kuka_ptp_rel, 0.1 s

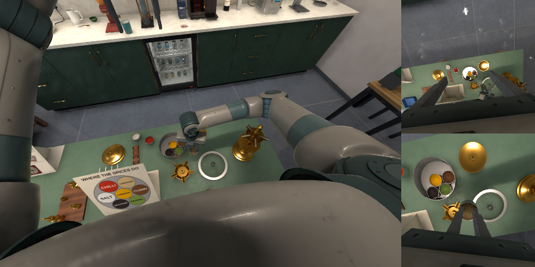R joints 59 22 -93 117 -123 91 -65, 415 -37 180, -1 -1 -100, -33 -94 1, 28. L joints 100 8 -67 53 83 -116 45, 734 78 639, 0 0 -100, 0 -100 0, 128. Torso joints 897. Base. Head -12 60. Camera 123 -14 865, 49 -10 -87, -21 -98 0

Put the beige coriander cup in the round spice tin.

R: PTP_REL {A1 0.49, A2 -1.55, A3 0.39, A4 -3.92, A5 0.73, A6 -0.90, A7 -2.24}
R: GRIP(33.4)
